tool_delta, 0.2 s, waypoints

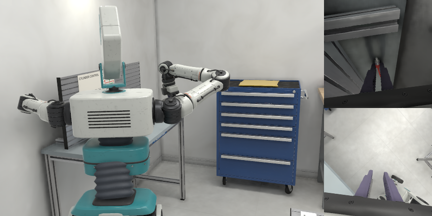R 57 413 1632, 17 98 5, 31 0 -95, 34. L -584 602 1948, 21 82 54, -93 0 36, 13. Base. Camera 621, -1 22 97, 100 4 0

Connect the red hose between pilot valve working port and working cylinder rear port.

R500500500501500499500 L492500471501500500487 B500500500
